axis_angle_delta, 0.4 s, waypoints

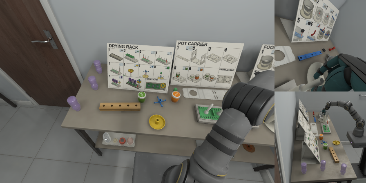R 447 -436 182, 1 0 -100, 37 -93 0, 6, tips 8 25 105, 18 52 106, 6 37 59. Base. Head 5 50. Camera 16 165 679, 64 6 -77, 9 -100 0

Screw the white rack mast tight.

position: 0.0 0.0 0.0; gripper: 0.0; thumb: 0.3 1.4 -0.1; index: 0.0 -1.5 -0.3; middle: 0.0 0.0 -0.1
base: 0.0 0.0 0.0
head: 0.0 0.1
